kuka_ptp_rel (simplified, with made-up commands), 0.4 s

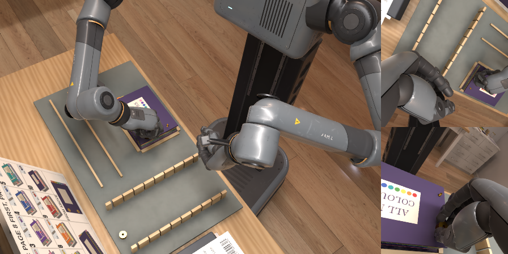R joints 42 47 -59 80 -77 86 70, 423 -111 59, -5 4 -100, -77 63 6, 7, tips 17 36 123, 25 60 124, 6 60 124, -13 40 60. L joints 30 57 -23 125 99 -91 111, 432 85 257, -50 -79 -36, -34 -20 92, 5, tips 17 -36 124, 24 -58 124, 6 -58 124, -14 -58 121. Torso joints 730. Camera 903 357 1091, -47 -31 -83, -63 77 6

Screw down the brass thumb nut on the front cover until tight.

R: PTP_REL {A1 -0.13, A2 0.02, A3 -0.06, A4 0.23, A5 -0.11, A6 -0.20, A7 0.11}
R: GRIP(0.0)
R: SET_middle({middle_x 0.0, middle_y -1.0, middle_z 0.0})
R: SET_ring({ring_x 0.0, ring_y 1.0, ring_z -0.9})
L: PTP_REL {A1 -0.15, A2 0.13, A3 0.15, A4 0.26, A5 0.05, A6 0.04, A7 0.07}
